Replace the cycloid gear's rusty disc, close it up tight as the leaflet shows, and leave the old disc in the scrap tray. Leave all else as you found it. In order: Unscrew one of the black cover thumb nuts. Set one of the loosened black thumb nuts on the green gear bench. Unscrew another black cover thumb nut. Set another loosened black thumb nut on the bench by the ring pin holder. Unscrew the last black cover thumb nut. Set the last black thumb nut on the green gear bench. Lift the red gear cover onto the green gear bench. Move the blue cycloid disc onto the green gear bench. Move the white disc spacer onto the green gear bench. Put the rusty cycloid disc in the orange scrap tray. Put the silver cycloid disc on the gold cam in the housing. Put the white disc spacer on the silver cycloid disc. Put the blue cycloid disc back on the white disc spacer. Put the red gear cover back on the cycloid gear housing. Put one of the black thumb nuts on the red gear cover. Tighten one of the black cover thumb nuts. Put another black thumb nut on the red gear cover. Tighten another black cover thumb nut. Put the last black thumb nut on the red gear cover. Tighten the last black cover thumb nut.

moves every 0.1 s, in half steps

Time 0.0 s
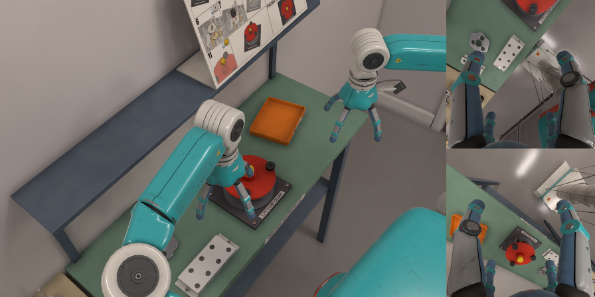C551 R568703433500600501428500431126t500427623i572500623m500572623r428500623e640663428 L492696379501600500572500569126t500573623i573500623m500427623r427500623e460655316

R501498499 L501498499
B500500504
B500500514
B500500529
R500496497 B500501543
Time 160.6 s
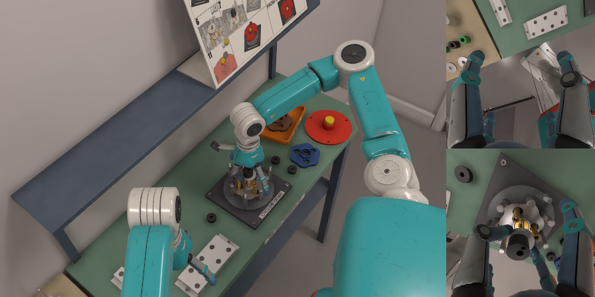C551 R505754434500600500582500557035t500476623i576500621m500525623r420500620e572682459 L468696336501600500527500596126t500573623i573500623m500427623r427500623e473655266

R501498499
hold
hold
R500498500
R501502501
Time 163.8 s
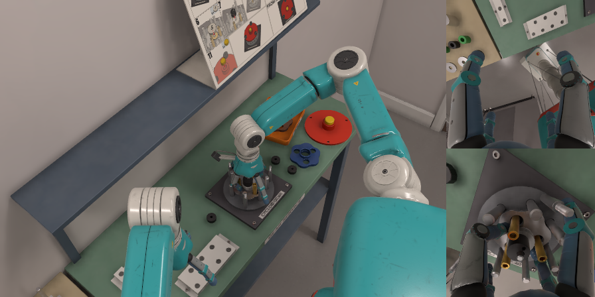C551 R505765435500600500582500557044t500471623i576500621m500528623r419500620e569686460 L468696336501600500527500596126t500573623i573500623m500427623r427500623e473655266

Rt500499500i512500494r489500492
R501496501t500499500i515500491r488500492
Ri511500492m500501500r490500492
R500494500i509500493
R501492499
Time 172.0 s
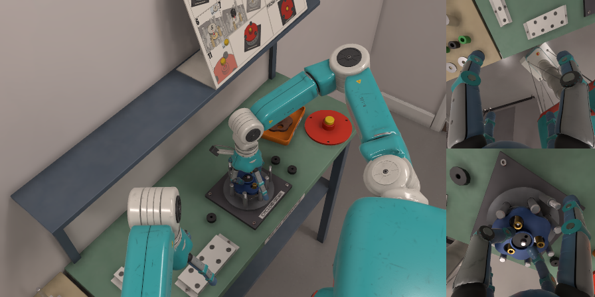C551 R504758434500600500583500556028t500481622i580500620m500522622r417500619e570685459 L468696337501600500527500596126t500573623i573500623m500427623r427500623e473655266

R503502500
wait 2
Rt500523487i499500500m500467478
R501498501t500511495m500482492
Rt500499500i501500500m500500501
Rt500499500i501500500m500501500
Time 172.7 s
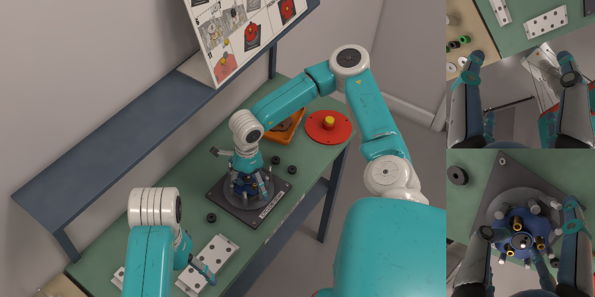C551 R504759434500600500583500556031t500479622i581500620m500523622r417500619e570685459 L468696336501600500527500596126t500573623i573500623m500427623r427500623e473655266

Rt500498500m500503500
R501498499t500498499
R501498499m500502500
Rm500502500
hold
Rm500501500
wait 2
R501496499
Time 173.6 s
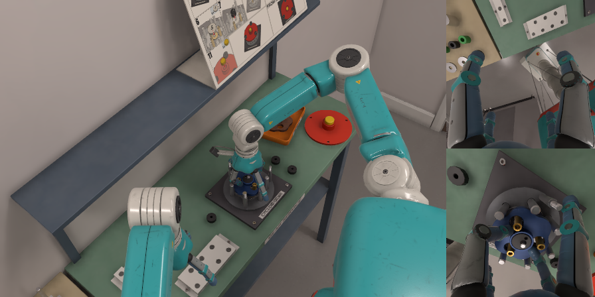C551 R504759434500600500583500556036t500476621i580500620m500526622r417500619e570685459 L468696336501600500527500596126t500573623i573500623m500427623r427500623e473655266

R501482499
R501462499t500498501i504500497r497500498
R501452501t500497501i507500495r493500495
R501450501t500497501i509500494m500501501r490500493
R500464500t500497501i511500493r491500493
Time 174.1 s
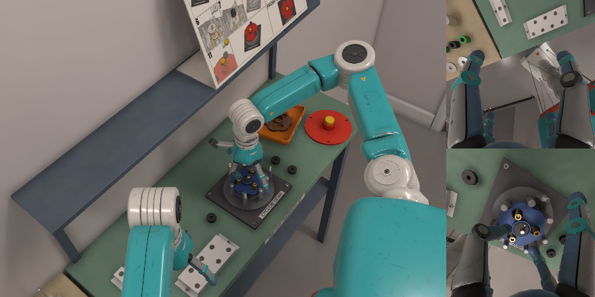C551 R504749434500600500583500556040t500474622i587500616m500527623r410500614e571682459 L468696336501600500527500596126t500573623i573500623m500427623r427500623e473655266

R501482499i510500493m500501501r493500495
Ri507500494r495500496
hold
hold
Rt500497501i500500499m500503501r501500500
Rt500485504i494500505m500515503r507500505
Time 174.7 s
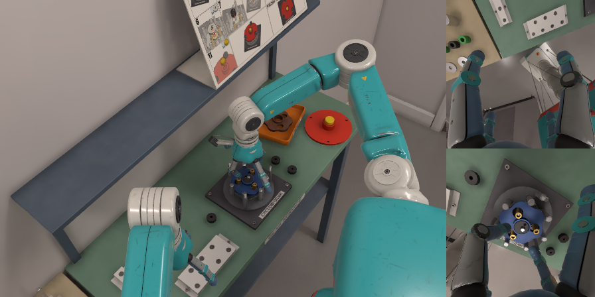C551 R504748434500600500583500556043t500472623i595500609m500528623r405500610e572681459 L468696336501600500527500596126t500573623i573500623m500427623r427500623e473655266

Rt500470503i485500510m500531503r515500510
Rt500463500i480500513m500539500r519500512
Rt500469497i482500510m500532497r517500510
hold
hold
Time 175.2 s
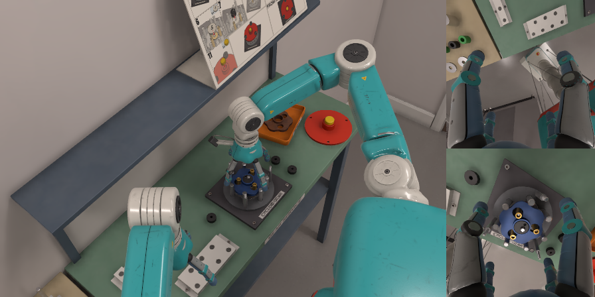C551 R504748434500600500583500556123t500431625i576500622m500568625r424500622e572681459 L468696336501600500527500596126t500573623i573500623m500427623r427500623e473655266

Rt500498499i498500501
Rt500500499i498500500m500501499
R509494508500498500500t500509499i490500500m500492499r510500499
R521488519500496500500t500512500i488500500m500489500r512500500
R542490534500492500500t500511500i488500500m500489500r510500499
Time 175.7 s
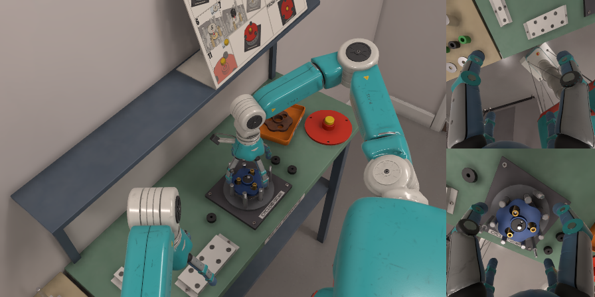C551 R506747436500600500582500557116t500435623i564500623m500565624r436500624e574680459 L468696336501600500527500596126t500573623i573500623m500427623r427500623e473655266

R563494556500488500500t500508500i489500500m500489500r510500500
R576500567499484501500t500506500i488500500m500489500r511500500
R584504571499480501500t500505500i488500500m500489500r511500500
R584508574500480500500t500505500i488500500m500489500r511500500
R581508574500480500500t500506500i488500500m500489500r511500500
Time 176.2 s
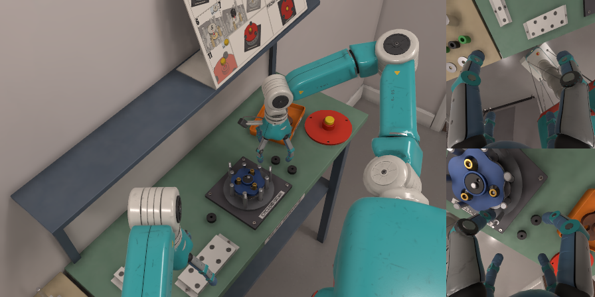C551 R527748454500600499572501569090t500446624i548500623m500550624r450500623e596672455 L468696336501600500527500596126t500573623i573500623m500427623r427500623e473655266

R582510573500478500500t500508500i488500500m500489500r511500500
R584512574500478500500t500509500i490500500m500489500r512500500
R584514574500478500500t500509500i495500500m500495500r505500500
R582514573503478500500t500508500i496500500m500495500r505500500
R582516573503478500500i498500500m500498500e526494486
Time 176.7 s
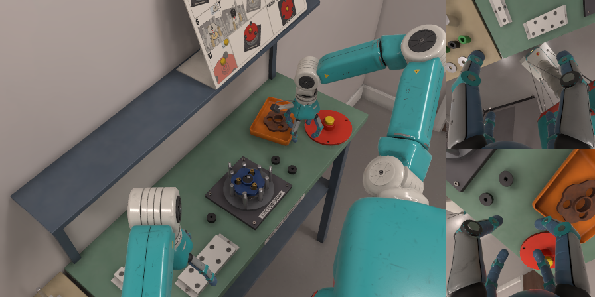C551 R549753475500600499556501583066t500458624i536500623m500538624r462500624e608665448 L468696336501600500527500596126t500573623i573500623m500427623r427500623e473655266

R581518571500480500500t500508498i486500496m500485496r515500496
R580520573500482500500t500504500i499500500m500498500r502500500
R578526569500482500500t500506499i493500498m500492498r508500498
R561526554500486500500t500502500i506500501m500505501r495500501
R540526536501490499500t500501500
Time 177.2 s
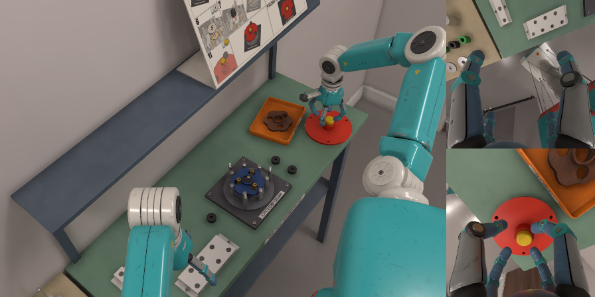C551 R570759493500600499542501591050t500466623i529500622m500530622r471500622e610666448 L468696336501600500527500596126t500573623i573500623m500427623r427500623e473655266

R521518519i505500501
R509506505500498500500
hold
hold
hold
hold
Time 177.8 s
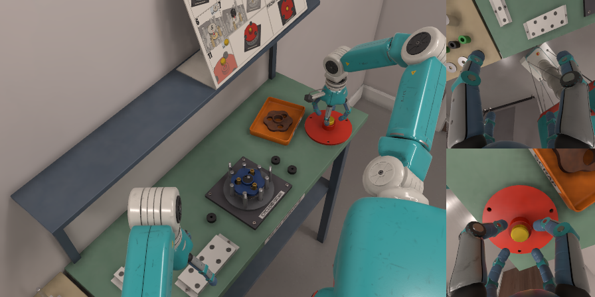C551 R572762495500600499540501592055t500465623i534500623m500534623r466500623e609667448 L468696336501600500527500596126t500573623i573500623m500427623r427500623e473655266

R500498500
R499498499
hold
R500498500
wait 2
R504508498
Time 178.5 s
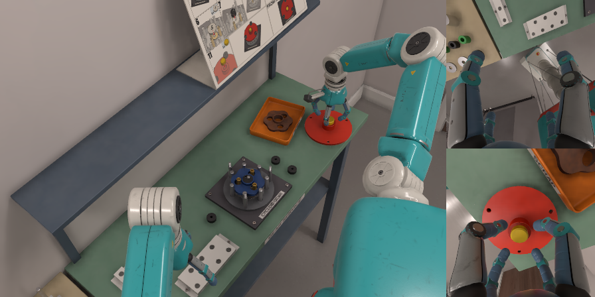C551 R572762495500600499540501592055t500465623i534500623m500534623r466500623e609667449 L468696336501600500527500596126t500573623i573500623m500427623r427500623e473655266

R504518498501500501500
R504524498
R504526498
R501526499
R500524500
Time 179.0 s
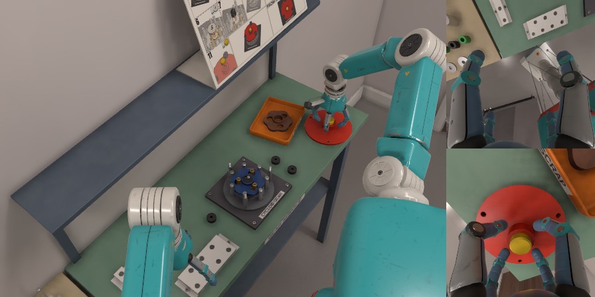C551 R573770495499600500540500592055t500465623i534500623m500534623r466500623e607669450 L468696336501600500527500596126t500573623i573500623m500427623r427500623e473655266

R500514500
hold
hold
hold
Rt500504500i497500500m500496500r504500500
Rt500512500i489500500m500489500r511500500
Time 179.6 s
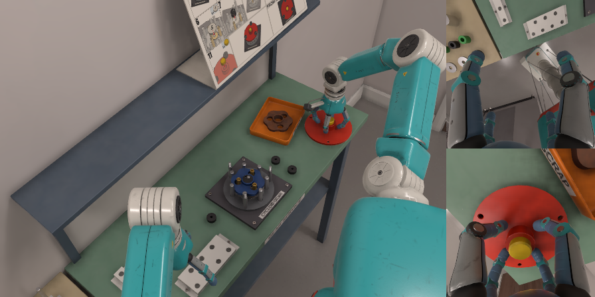C551 R572771495500600500540500592052t500467623i533500623m500533623r468500623e606670451 L468696336501600500527500596126t500573623i573500623m500427623r427500623e473655266

Rt500502500i497500500m500497500r503500500
Rt500509497i486500496m500486496r514500496
Rt500504500i495500500m500495500r505500500
Rt500504501i497500501m500497501r499500501
Rt500502500i495500499m500495499r506500499
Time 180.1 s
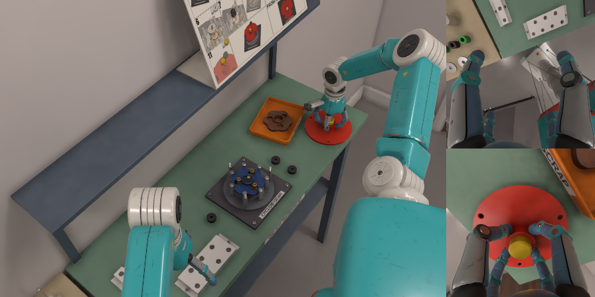C551 R573771495499600500540500592038t500475623i525500623m500526623r473500623e606670451 L468696336501600500527500596126t500573623i573500623m500427623r427500623e473655266

Rt500511495i482500492m500482492r519500492
Rt500519490i472500484m500471484r530500484
Rt500519490i471500483m500470483r530500483
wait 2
R501496499
R501492499
R500486500
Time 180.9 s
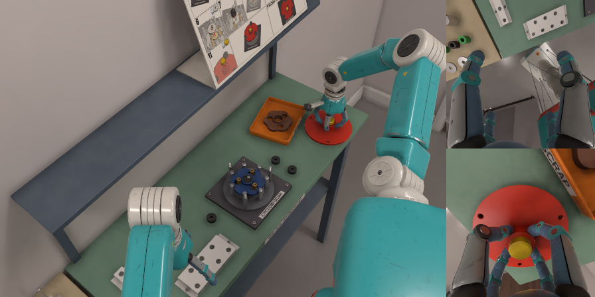C551 R573771495500600500540500592034t500476622i523500622m500524622r475500622e606670451 L468696337501600500527500596126t500573623i573500623m500427623r427500623e473655266

R496470496
R488454487
R469438472
R451434456
R437442444
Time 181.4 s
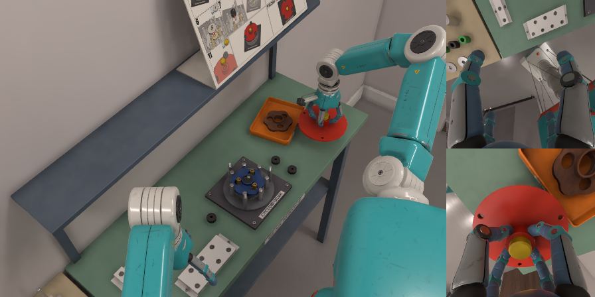C551 R564758488499600500540500592034t500476622i523500622m500524622r475500622e610665447 L468696337501600500527500596126t500573623i573500623m500427623r427500623e473655266

R432452438500502500500e505498497
R429458435
R428464434
R426470432499500499500
R426472432
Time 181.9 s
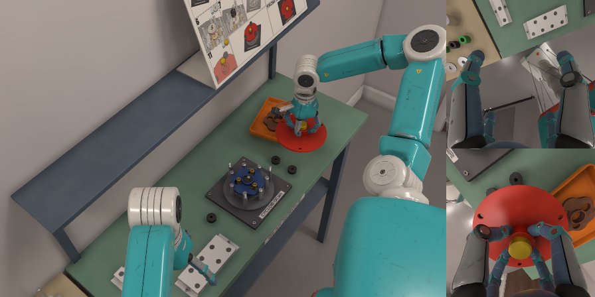C551 R546749472500600500541500591034t500476622i523500622m500524622r475500622e608666448 L468696336501600500527500596126t500573623i573500623m500427623r427500623e473655266

R426476432
R426478432
R425480431
R425484431500502500500
R425488431
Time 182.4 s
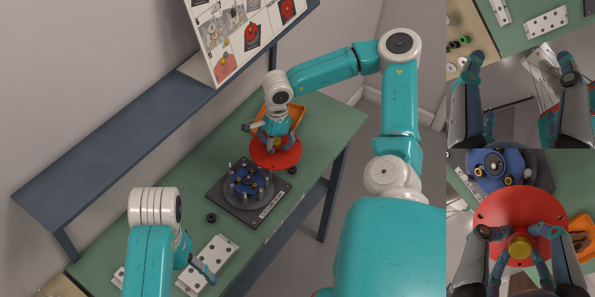C551 R523745451501600500542500591034t500476622i523500622m500524622r475500622e595672455 L468696337501600500527500596126t500573623i573500623m500427623r427500623e473655266

R425490431
R428494434e417528515
R435500437e418522508
R453506453i472501484r529501483
R473508471
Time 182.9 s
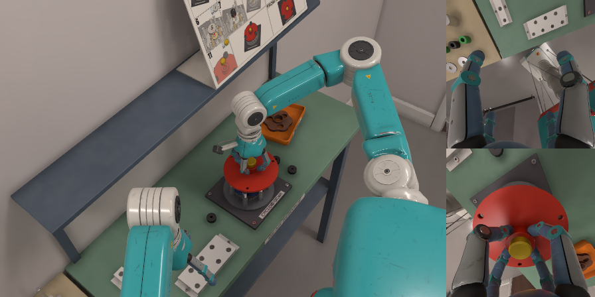C551 R506746435501600500542500591034t500476622i523500622m500524622r475500622e574679459 L468696336501600500527500596126t500573623i573500623m500427623r427500623e473655266

R489504488
R498498496
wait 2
Ri472501484r529501483
Ri472501484r529501483
R503494500i472501484r529501483
Ri472501484r529501483
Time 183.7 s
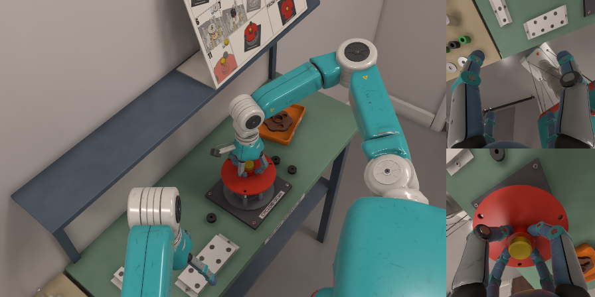C551 R505747435500600500542500591034t500476622i523500622m500524622r476500622e572680459 L468696337501600500527500596126t500573623i573500623m500427623r427500623e473655266

R504494498i472501484r529501483
Ri472501484r529501483
Ri472501484r529501483
Ri472501484r529501483
R500494500i472501484r529501483
R500496500i472502484r529502483
R500500500i472502484r529502483
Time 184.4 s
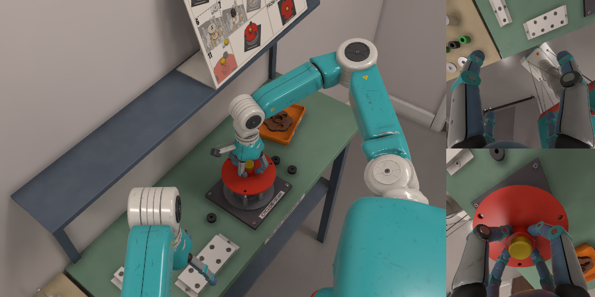C551 R505747435500600500542500591034t500476622i523500622m500524622r476500622e572680459 L468696337501600500527500596126t500573623i573500623m500427623r427500623e473655266

R500504500i472502484r529502483
R501504499i472502484r529502483
R501504499i472502484r529502483
R501506499i472502484m499471483r529502483
R501506499i472502485m499472484r529502484
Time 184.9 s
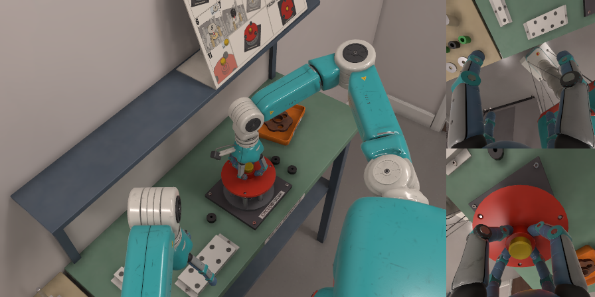C551 R505750435500600500542500591034t500476622i523500622m500524622r476500622e572682459 L468696337501600500527500596126t500573623i573500623m500427623r427500623e473655266

R501506499i472502485m499472484r529502484
R503506500i472502484m499471483r529502483
R503506500i472502484m499471483r529502483
Ri472502484m499471483r529502483
Ri472502485m499472484r529502484
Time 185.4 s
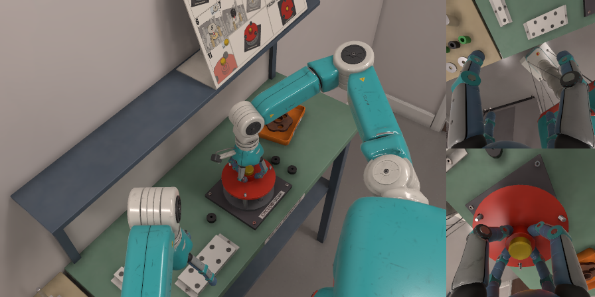C551 R505753435500600500542500591034t500476622i523500622m500524622r475500622e571682459 L468696336501600500527500596126t500573623i573500623m500427623r427500623e473655266

R500496500i472502485m499472484r529502484
Ri472502485m499472484r529502484
R501498499t500516492i475502487m499474486r527502486
R501500499t500508497i488501495m500487495r513501495
Rt500499500i500500501m500500501r500500501
Rt500498500i502500500m500502500r498500500
Rt500497500i503500500m500502500r497500500
R503492500t500497500i503500499m500503499r497500499
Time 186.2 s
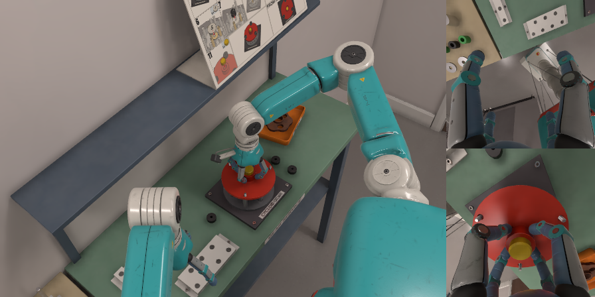C551 R505753435500600500542500591040t500473622i526500622m500527623r472500623e571683459 L468696336501600500527500596126t500573623i573500623m500427623r427500623e473655266

R503482500t500493500i508500500m500507500r493500500
R510464504500494500500
R520448510500482500500t500495501i506500501
R540454522500472500500
R561476530500468500500
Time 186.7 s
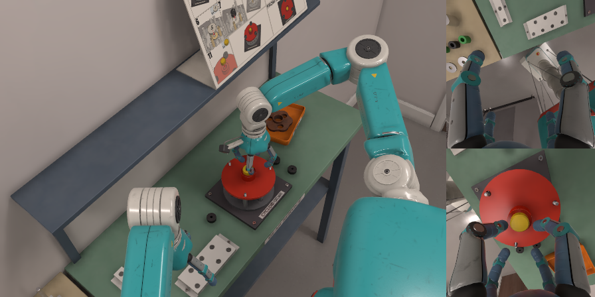C551 R511743438500600500527500596053t500466623i534500623m500533623r466500623e578678459 L468696336501600500527500596126t500573623i573500623m500427623r427500623e473655266

R567498533500466500500
R567514533500464500500
R564526530500462500500
R558532528500462500500
R557540526500464500500
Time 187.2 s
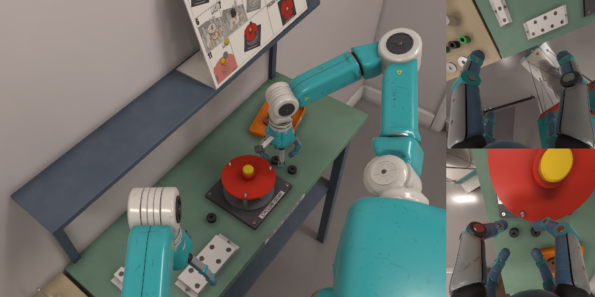C551 R528750447500600500492500600054t500466623i534500623m500533623r466500623e595672455 L468696336501600500527500596126t500573623i573500623m500427623r427500623e473655266

R553548525500464500500
R547558520500464500500
R536566516500466500500
R525560511500472500500
R513546506500480500500
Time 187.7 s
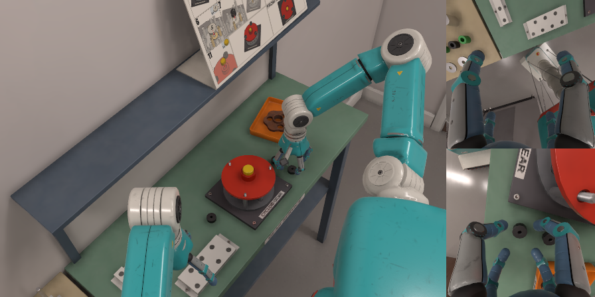C551 R538765451500600500465500594054t500466623i534500623m500533623r466500623e599672454 L468696336501600500527500596126t500573623i573500623m500427623r427500623e473655266

R507526501500490500500
R503508500
R500498500500500500500
hold
R500498500t500502500i499500500m500499500r501500500
R500504500t500505500i495500500m500496500r504500500
